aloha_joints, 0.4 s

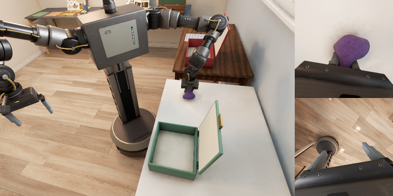R joints -14 124 13 117 -70 27 130, 382 -505 1128, 0 0 -100, 0 -100 0, 110. L joints 85 48 -124 118 -58 -19 115, 388 328 812, 0 0 -100, 66 76 0, 24. Torso joints 774. Base. Camera 970 -265 1581, -65 30 -70, 49 87 -8
[1.492, 0.833, -2.159, 2.063, -1.005, -0.338, 2.003, 0.22, -0.248, 2.158, 0.226, 2.048, -1.229, 0.467, 2.272, 1.00, 0.774, 0.000, 0.000, 0.000]

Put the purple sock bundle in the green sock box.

[1.490, 0.832, -2.159, 2.060, -1.003, -0.339, 2.001, 0.15, -0.250, 2.160, 0.227, 2.048, -1.229, 0.468, 2.273, 1.00, 0.774, 0.000, 0.000, 0.000]
